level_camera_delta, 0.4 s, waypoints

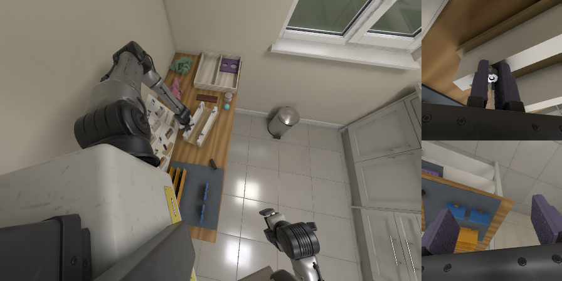R 229 617 -111, 0 100 0, 34 0 -94, 94. L -157 853 419, 0 100 0, 89 0 45, 12. Base. Head 70 69. Camera 1807, 0 93 36, 100 0 0

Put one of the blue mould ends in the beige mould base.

L500500500500501500522 B500500500
